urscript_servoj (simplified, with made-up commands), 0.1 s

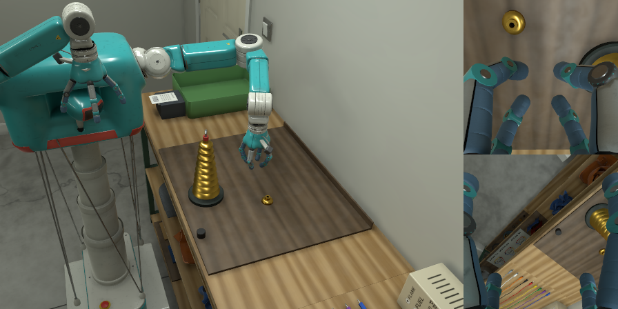R joints 112 16 -50 75 106 -115 0, 351 51 451, 0 0 -100, 0 100 0, 126, tips 0 -73 123, 72 0 123, 0 72 123, -72 0 123. L joints 32 95 -38 106 -85 81 -23, 372 508 172, 0 0 -100, 71 -71 0, 36, tips 0 25 123, 24 0 123, 0 -24 123, -24 0 123. Torso joints 534. Base. Camera 1346 35 998, -75 30 -60, 35 94 3
right: servoj([1.9578, 0.2797, -0.8730, 1.3020, 1.8465, -2.0024, 0.0007])
right: rq_move(0)
right: set_thumb([0.000, -0.073, 0.123])
right: set_index([0.072, 0.000, 0.123])
right: set_middle([0.000, 0.072, 0.123])
right: set_ring([-0.072, 0.000, 0.123])
left: servoj([0.5659, 1.6615, -0.6652, 1.8494, -1.4864, 1.4145, -0.4057])
left: rq_move(183)
left: set_thumb([0.000, 0.025, 0.123])
left: set_index([0.024, 0.000, 0.123])
left: set_middle([0.000, -0.024, 0.123])
left: set_ring([-0.024, 0.000, 0.123])
set_torso([0.534])
set_base([0.000, 0.000, 0.0000])

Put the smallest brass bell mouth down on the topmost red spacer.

left: servoj([0.5352, 1.5803, -0.7057, 1.7315, -1.5586, 1.3620, -0.4811])
left: rq_move(182)
left: set_index([0.025, 0.000, 0.123])
set_base([0.000, 0.000, -0.0002])
